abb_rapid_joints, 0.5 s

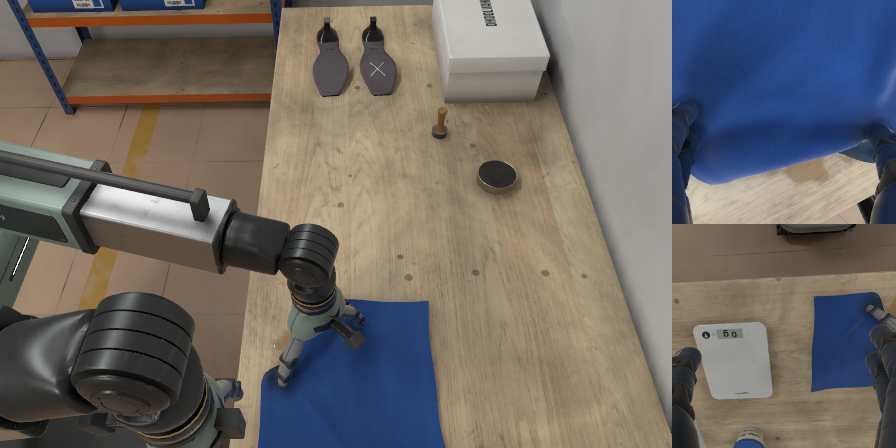R joints 4 114 95 0 -114 -94, 521 -201 257, 0 0 -100, 0 100 0, 126, tips 0 -75 146, 12 74 147, -12 74 147. L joints -13 87 149 0 -86 59, 604 39 17, 0 0 -100, -71 -71 0, 126, tips 0 75 145, 12 -74 147, -12 -74 147. Torso joints 635. Camera 655 -358 829, -3 62 -79, 100 1 -3
T_ROB_R: MoveAbsJ [3.7,113.6,94.9,0.0,-113.6,-93.8], vmax, fine, tool0;
T_ROB_R: g_MoveTo 126.1;
T_ROB_R: Set_thumb [0.0,-74.9,145.6];
T_ROB_R: Set_index [11.5,73.6,146.8];
T_ROB_R: Set_middle [-11.5,73.6,146.8];
T_ROB_L: MoveAbsJ [-13.4,86.6,149.4,-0.1,-86.4,58.5], vmax, fine, tool0;
T_ROB_L: g_MoveTo 126.1;
T_ROB_L: Set_thumb [0.0,75.2,145.1];
T_ROB_L: Set_index [11.5,-73.7,146.7];
T_ROB_L: Set_middle [-11.5,-73.6,146.6];
Set_torso [635.5];

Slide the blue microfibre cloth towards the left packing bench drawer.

T_ROB_L: MoveAbsJ [-11.2,86.2,138.6,0.0,-86.3,56.5], vmax, fine, tool0;
T_ROB_L: Set_thumb [0.0,73.9,145.5];
T_ROB_L: Set_index [11.5,-72.2,147.2];
T_ROB_L: Set_middle [-11.5,-72.3,147.3];
